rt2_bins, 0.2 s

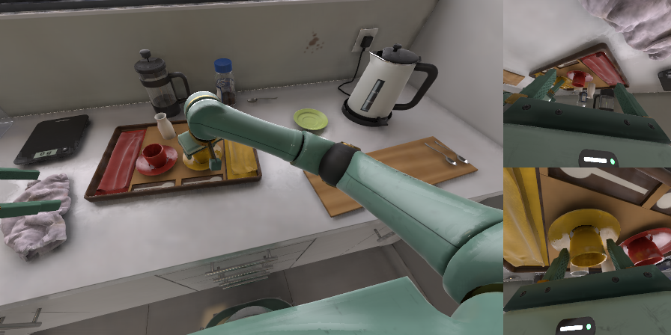R 575 56 48, 45 23 -87, -45 89 0, 70. L 446 366 131, 42 -49 -77, 76 65 0, 109. Base. Head -12 52. Camera 166 -15 452, 60 -13 -79, -21 -98 0

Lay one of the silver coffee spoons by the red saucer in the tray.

0 128 128 128 128 128 128 86 128 128 128 128 128 128 3 128 128 128 128 128
